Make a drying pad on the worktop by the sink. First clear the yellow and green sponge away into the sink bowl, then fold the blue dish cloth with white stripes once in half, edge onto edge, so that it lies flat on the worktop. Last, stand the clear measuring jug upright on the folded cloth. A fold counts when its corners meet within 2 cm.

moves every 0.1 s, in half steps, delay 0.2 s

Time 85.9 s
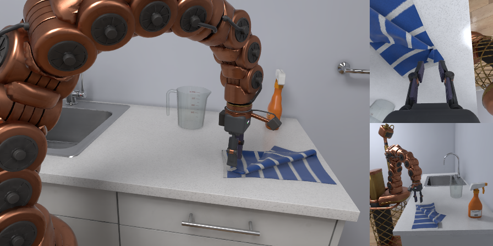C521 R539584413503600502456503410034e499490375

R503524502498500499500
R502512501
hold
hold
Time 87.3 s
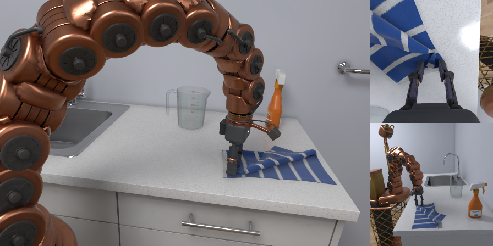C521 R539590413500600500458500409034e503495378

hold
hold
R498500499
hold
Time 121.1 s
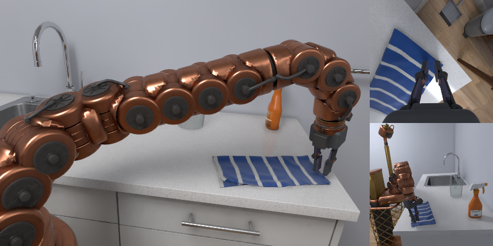C521 R597585410517597515567500426015e529524389

R500492503
hold
hold
hold
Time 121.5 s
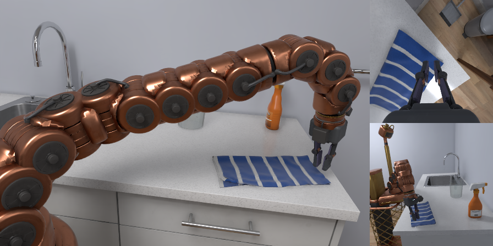C521 R597582410517597515567500426012e529523390

hold
hold
hold
hold
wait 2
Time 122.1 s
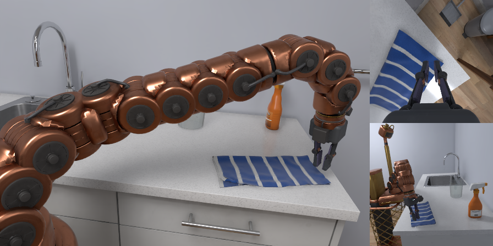C521 R597583410517597515567500426012e529523389

hold
R491498498500504500518
R481496499499510502500
R469492502498516503500
R462488501498520503500
R449486502496526505500
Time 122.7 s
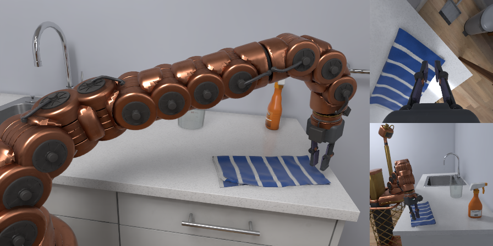C521 R594582410517598514563500423018e527521390

R439488502497532508500e447490528
R435486504497534508500e443490527
R433488503495534506500e445474514
R438494504495534506500e454462496
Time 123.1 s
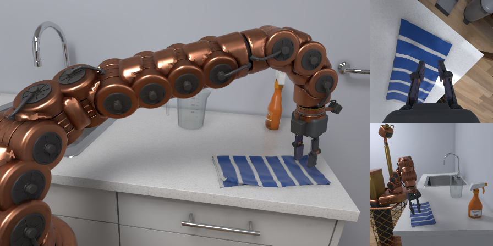C521 R583580410516598509546501411030e517517393

R440498503497532508500e463458483
R444500501498530509500e471464476
R444502501500530507500e471480481
R450506500500528507500
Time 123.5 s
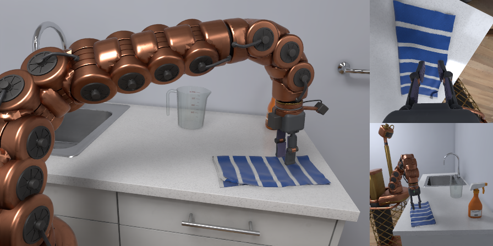C521 R570579410513599504523501403030e506510393

R458506499500522507500e478496489
R464506498500520507500e493486470
R462504501501520506500e500478453
R452506502501526506500e503480442
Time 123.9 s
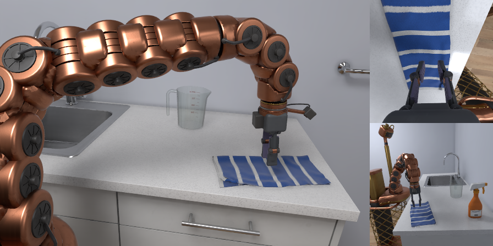C521 R560580411509600502505501400030e500507389

R444506501501532508500e501482441
R440504500501534508500e502482444
R440504498501532508500e502482450
R448504496501528508500e500484463
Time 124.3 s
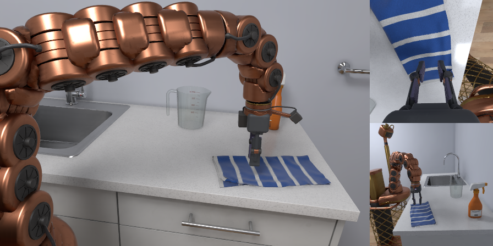C521 R549582411506600500484501401030e500503378

R458506496503524510500
R468504496502518507500
R476500499501512506500
R487502498501508506500
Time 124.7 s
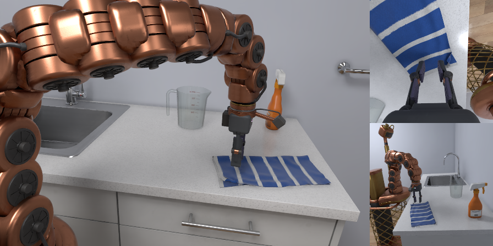C521 R539583411502600500466500406030e500500370

Re503486502
hold
R500500500500500500500
hold
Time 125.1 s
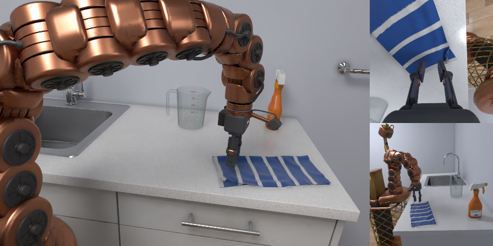C521 R537583411500600500461500408030e500499369

hold
R498506499
R498512499
R497516498
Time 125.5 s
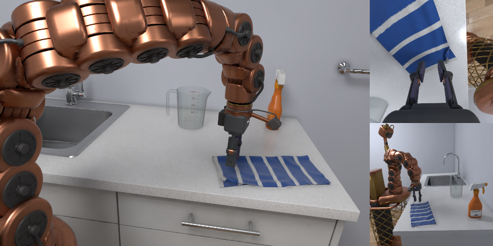C521 R537583411500600500461500408030e500498369

R497518498
R495518496
R495516496
R494508491
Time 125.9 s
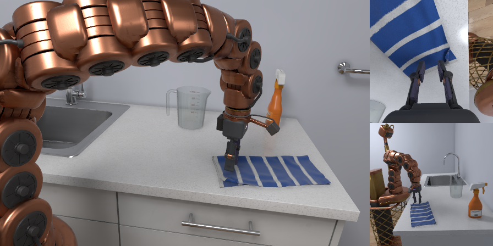C521 R536586410500600500461500408030e501500368

R492504487
R490502483
R490504483
R492504484
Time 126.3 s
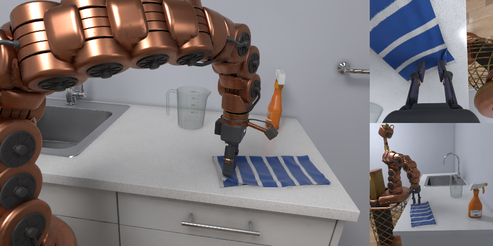C521 R535588408500600500461500408030e501501366

R493506485
R495504486e500476500
R497504488
hold
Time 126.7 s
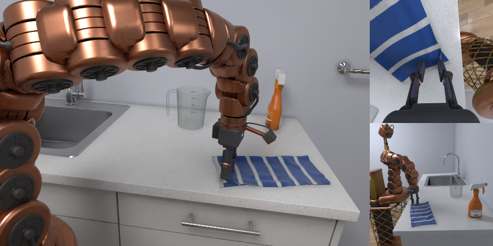C521 R533589405500600500461500408030e501501362

R500500497
hold
hold
hold
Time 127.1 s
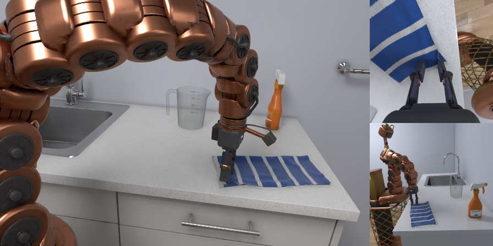C521 R533590403500600500461500408030e501498362

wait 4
R502496504
R504494508
R504494511
R504494511
hold
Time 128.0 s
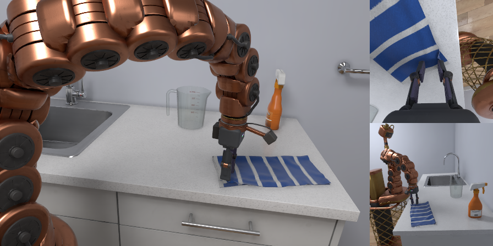C521 R533589404500600500461500408030e501498363

hold
hold
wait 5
R502496501
R502490504
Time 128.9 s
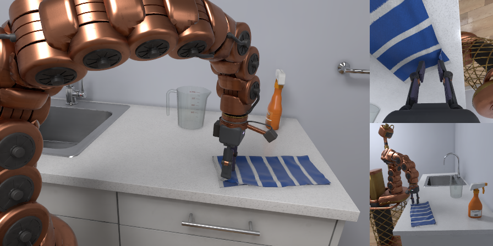C521 R534588406500600500461500408030e501497364

R500482503
R498480499
R498480493
R497484490
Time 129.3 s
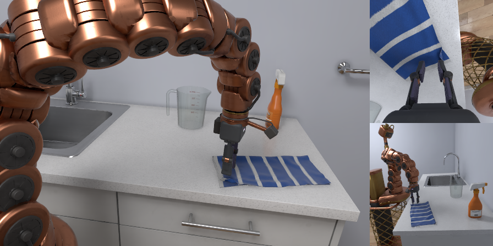C521 R534586406500600500461500408030e501496364

R495492486
R492498484
R492500484
R493498485
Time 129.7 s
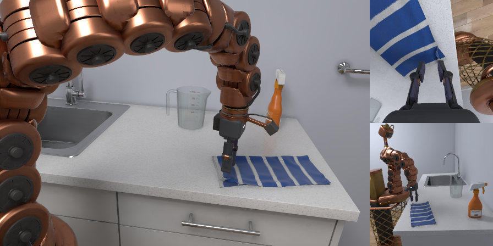C521 R533583403500600500461500408030e499494362

hold
hold
hold
hold
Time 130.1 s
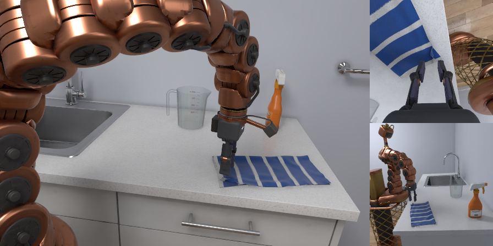C521 R532583401500600500461500408030e499494359

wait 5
R500506500500498500504
R497512500500494500500
R497516500500492500500
R497518500500492500500
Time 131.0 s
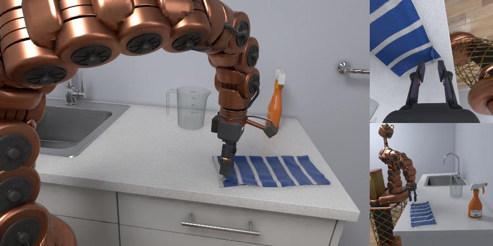C521 R532584401500600500462500407032e499494359

R498520499500492500500
R498520499500492500500
R498516499500492500500
R497512500500494500500
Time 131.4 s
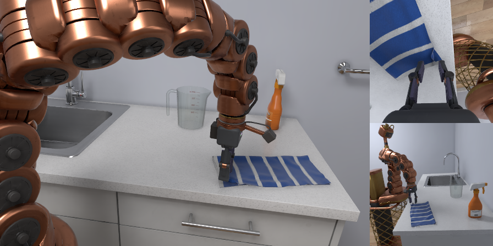C521 R531588401500600500468500405034e500496359

hold
hold
R500502500
hold
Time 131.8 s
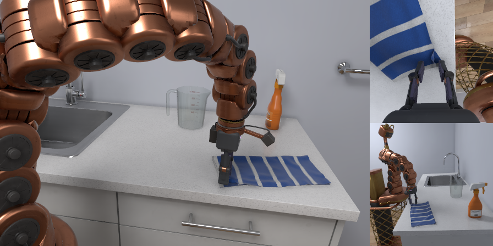C521 R531590401500600500471500404034e500498359

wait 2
R500498500500500500481
hold
R499498502
R499498502
